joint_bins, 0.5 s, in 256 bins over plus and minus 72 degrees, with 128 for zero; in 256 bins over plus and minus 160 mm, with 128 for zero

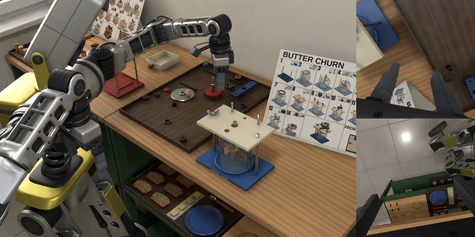R joints 117 57 -70 130 -49 110 -162, 250 -198 332, 0 0 -100, -91 41 0, 110. L joints 83 76 -65 102 92 -107 49, 397 403 217, 0 0 -100, -38 92 0, 48. Torso joints 438. Base. Camera 756 -806 970, -33 75 -58, 93 35 -7

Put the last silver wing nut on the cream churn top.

128 128 128 128 128 128 128 255 123 140 129 108 123 132 119 111 128 128 128 128
